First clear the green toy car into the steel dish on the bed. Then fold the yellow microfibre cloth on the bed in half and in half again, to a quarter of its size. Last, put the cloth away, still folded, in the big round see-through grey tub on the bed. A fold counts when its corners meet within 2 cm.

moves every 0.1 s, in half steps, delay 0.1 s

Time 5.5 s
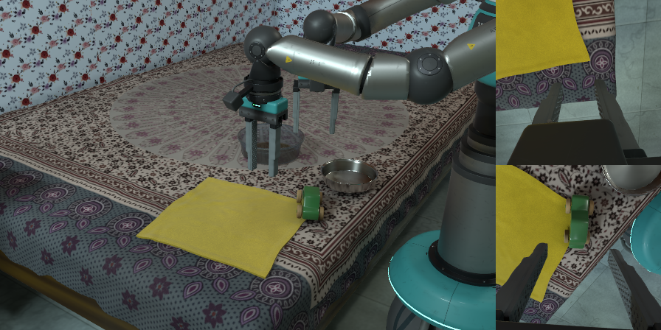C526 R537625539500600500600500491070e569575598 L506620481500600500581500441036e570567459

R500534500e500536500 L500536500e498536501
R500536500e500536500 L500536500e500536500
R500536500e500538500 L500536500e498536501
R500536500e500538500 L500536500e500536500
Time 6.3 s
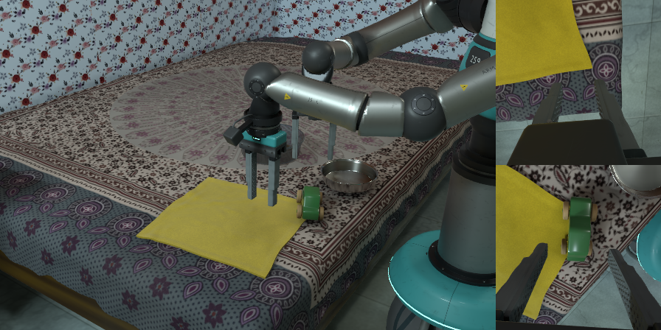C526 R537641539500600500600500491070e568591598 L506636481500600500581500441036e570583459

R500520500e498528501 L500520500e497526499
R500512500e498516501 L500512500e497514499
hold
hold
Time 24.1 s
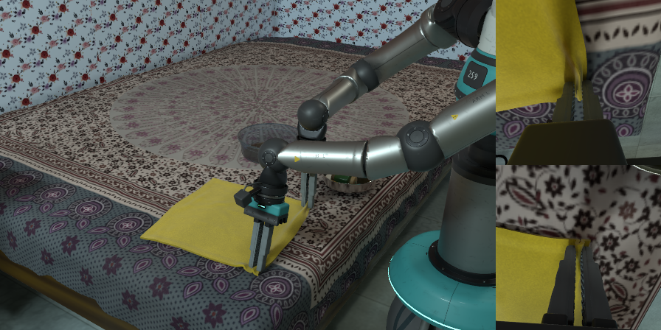C526 R536674542500600500589500455006e576607596 L503673478484597480580500440008e574600467

R503506501 L501508497
hold
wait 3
R503508501 L503506497
hold
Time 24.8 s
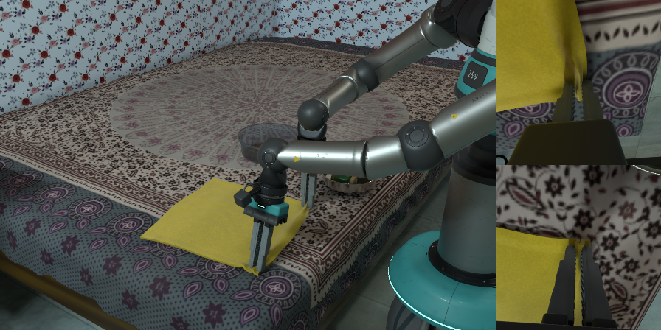C526 R536674542500600500589500455006e576607596 L503673478484597480580500440008e574600467

hold
L501508497
R503506501
hold
hold
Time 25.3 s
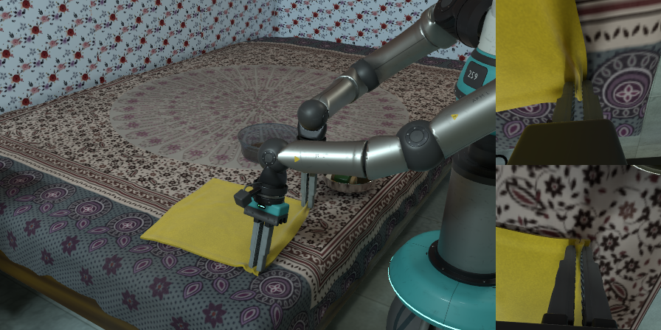C526 R536674542500600500589500455006e576607596 L503673478484597480580500440008e574600467

hold
R503508501
hold
L503506497
hold
R503506501
L501508497
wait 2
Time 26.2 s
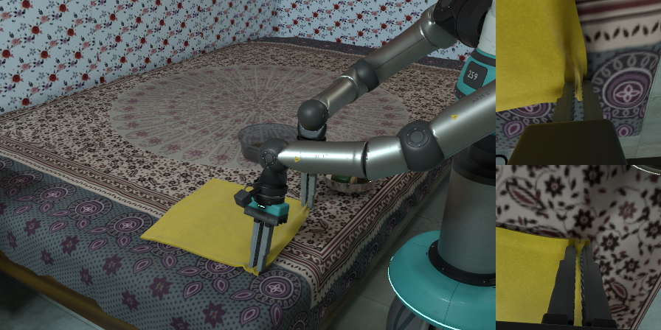C526 R536674542500600500589500455005e576607596 L503673478484597480580500440008e574600467

hold
hold
hold
R503508501 L503506497
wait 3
R503506501 L501508497
hold
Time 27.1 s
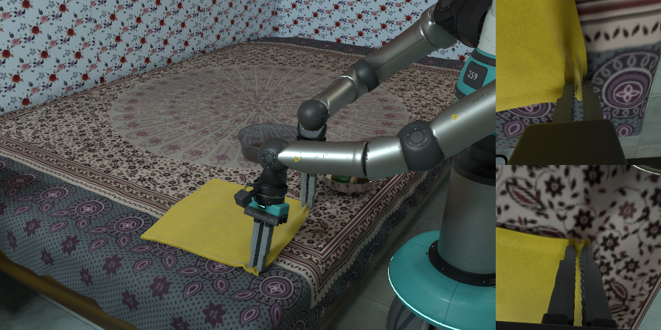C526 R536674542500600500589500455006e576607596 L503673478484597480580500440008e575600467

hold
hold
hold
R511486500 L509488496502498499500
R519464499501500497500 L519468494503498497500
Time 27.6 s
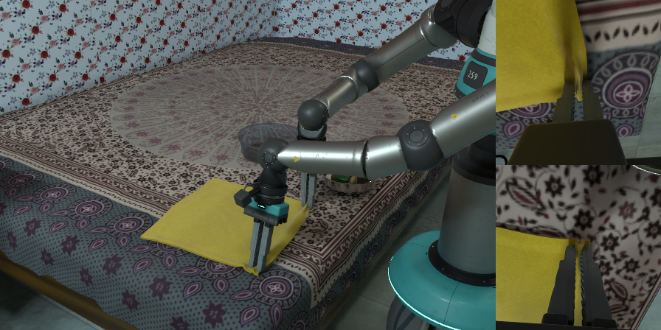C526 R536674542500600500589500455006e576607596 L503673478484597480580500440008e574600467

R525444498504500498500 L526448494507500495495
R529436497504500498500 L530440494508500494500
R538436493503500497500 L542438492508500493500
R551438492505500496500 L552440490509500490500
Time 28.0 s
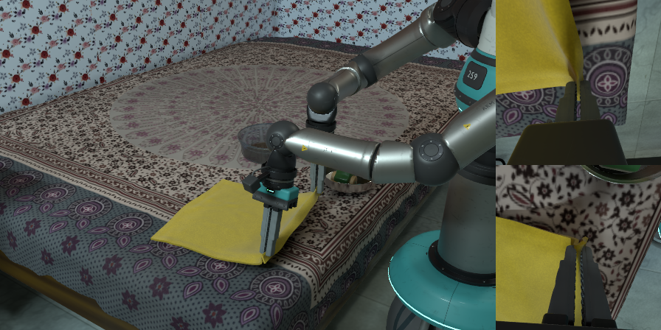C526 R542661541501600501589500455005e575604599 L510661476488598485580501440003e577602457

R561444490505500496500e488486503 L562446488511498491500
R566448488505500496500e478472505 L570450486513498490500
R570452486505500496500e471462503 L574452485513498488500e526492437
R568456487505500496500e467458498 L572454486511498489500e521474431
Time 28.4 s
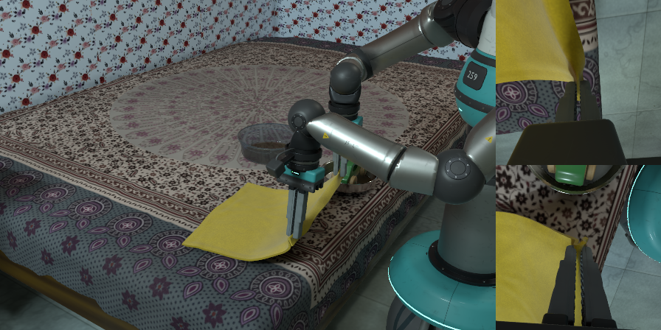C526 R554650539503600504589499455005e573601600 L521651474493599492580501441003e583604445

R561464490504498494500e470466495 L561460486509500490500e518470439
R545472494e477476492 L548472491509500490500e514476455
R524484496501500497500e487488495 L526484496e507486475
hold
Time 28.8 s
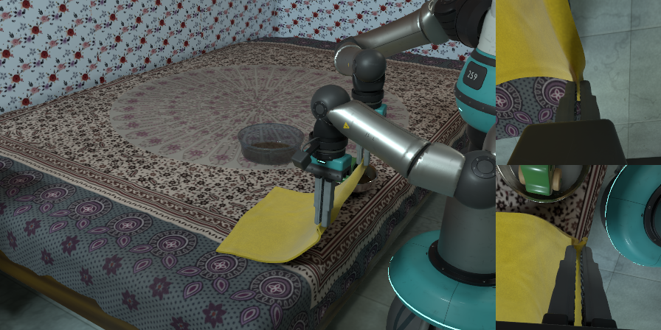C526 R567642537505600507590499456005e567593599 L535642472499600499581500441003e588599433

hold
R500500500 L499500498
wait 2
L500500500
R498500501 L498500501
R486498508495500493500e502480516 L486498508499500507500e494490500
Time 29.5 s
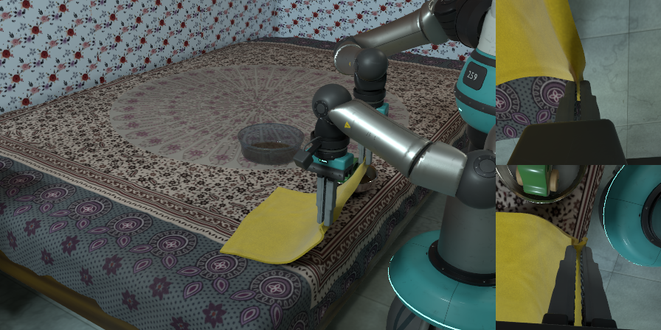C526 R567641536505600507590498456005e566593599 L536642472500600500581500441003e588598432

R469498515489500485500e508462536 L470496517497498514500e486482502
R452506524484500481500e518464544 L452506524495498519500
R440520529481500480500e522478538 L440520529496500521500
R439536529484502481500 L439534531497500519500
